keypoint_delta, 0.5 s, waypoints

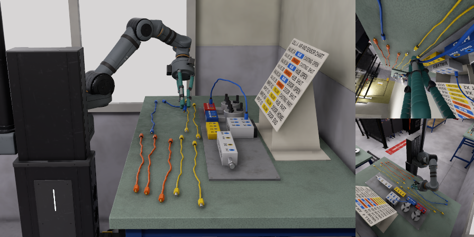R 24 481 1775, 2 74 -67, 42 60 68, 18. Base. Camera 1444, 0 29 96, 100 1 0

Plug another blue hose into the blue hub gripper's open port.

R512461514520562583520522554 B500500500
